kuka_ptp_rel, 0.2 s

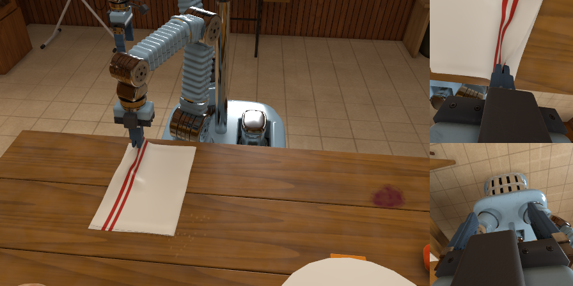R joints -45 13 12 83 -14 100 57, 312 18 887, 0 0 -100, 0 -100 0, 94. L joints 73 -32 9 109 -2 84 24, 163 462 810, 3 0 -100, 100 -1 3, 2. Torso joints 245. Camera -132 1281 1490, 8 -77 -63, -99 -10 1

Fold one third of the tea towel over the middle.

L: PTP_REL {A1 -0.19, A2 -0.70, A3 -2.38, A4 -4.35, A5 -1.68, A6 5.30, A7 -2.40}
L: GRIP(0.0)
